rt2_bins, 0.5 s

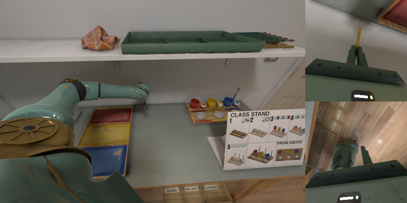R 360 -270 143, 5 0 -100, 0 -100 0, 30. L 543 542 176, 52 62 -59, -77 64 0, 8. Base. Head 41 39. Camera 115 58 629, 58 51 -63, 66 -75 0

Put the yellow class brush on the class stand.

0 128 128 128 128 128 128 186 128 128 128 128 128 128 254 154 102 128 128 128
